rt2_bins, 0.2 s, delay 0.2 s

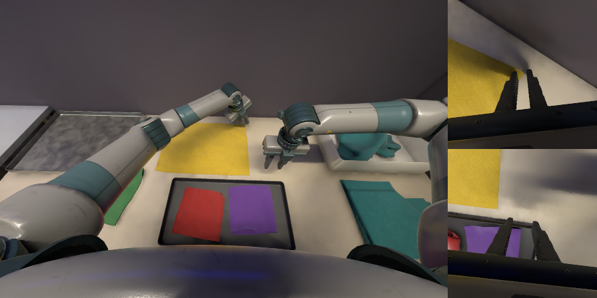R 432 -181 111, 5 0 -100, -1 -100 0, 40. L 741 -95 21, 27 -33 -90, 55 -72 43, 18. Base. Camera 127 1 661, 56 2 -82, 3 -100 0

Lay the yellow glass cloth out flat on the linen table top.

0 128 128 128 128 128 128 175 128 127 137 143 131 111 193 128 128 128
